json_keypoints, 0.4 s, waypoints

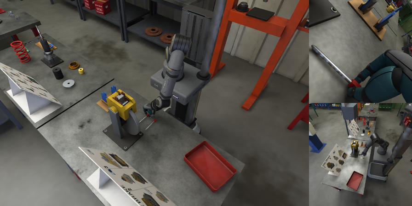R 337 27 15, 0 -1 -100, -1 -100 1, 2, tips 13 29 105, 14 49 106, 6 38 53. Base. Camera 904 569 987, -51 -44 -74, -65 76 0
{"arm": {"points": [337.5, 27.5, 134.6, 337.4, 37.7, 14.5, 337.2, 15.9, 14.6], "thumb": [13.4, 29.1, 104.7], "index": [13.7, 49.2, 105.6], "middle": [5.7, 37.9, 53.0]}, "base": [0.0, 0.0, 0.000]}

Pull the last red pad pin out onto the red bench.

{"arm": {"points": [336.7, 27.5, 131.4, 336.8, 37.2, 11.4, 336.7, 17.2, 11.5], "thumb": [13.4, 28.9, 104.7], "index": [13.7, 49.1, 105.7], "middle": [5.7, 38.0, 52.9]}}
